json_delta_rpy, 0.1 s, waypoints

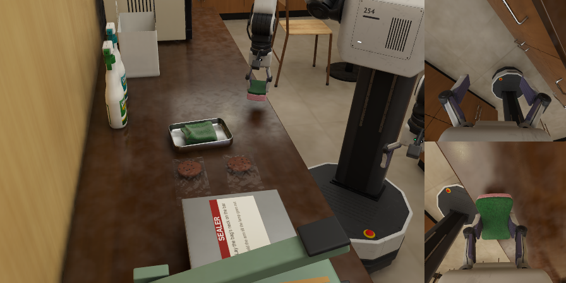R 445 -295 929, -1 0 -100, 40 -92 -1, 49. L 680 248 958, 0 0 -100, 0 -100 0, 96. Camera 1554 307 1556, -67 -48 -56, -59 81 1

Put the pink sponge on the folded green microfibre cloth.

{"right": {"position": {"x": 3.5, "y": -0.5, "z": 14.5}, "rotation": {"roll": -0.4, "pitch": -0.3, "yaw": -7.0}, "grip": 0.50}, "left": {"position": {"x": -0.7, "y": -0.3, "z": 0.7}, "rotation": {"roll": 0.0, "pitch": -0.1, "yaw": 0.0}}}
